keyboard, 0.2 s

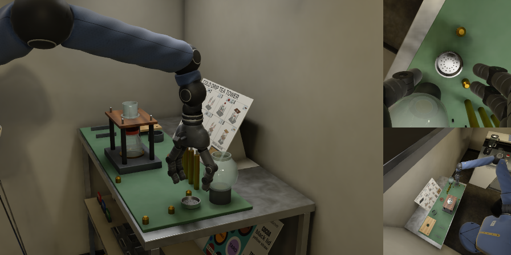R 5 542 1181, 0 100 0, -80 0 61, 75, tips 0 -50 177, 15 48 178, -15 48 179. Base. Camera 643, 0 31 95, 100 -1 0

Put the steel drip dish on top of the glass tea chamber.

> f11 w1
